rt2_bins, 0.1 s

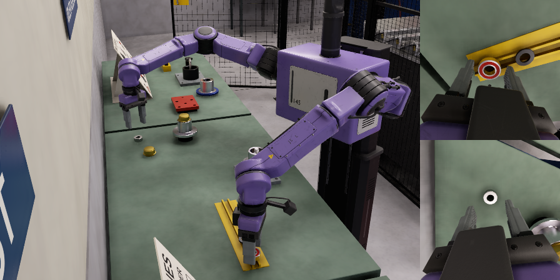R 511 -539 77, -1 0 -100, -100 -10 0, 55. L 627 264 30, 0 0 -100, -82 -58 0, 58. Base. Camera 1215 911 766, -53 -73 -44, -80 60 -4

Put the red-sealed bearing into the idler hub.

0 128 128 128 128 128 128 105 128 128 128 128 128 128 207 128 128 128
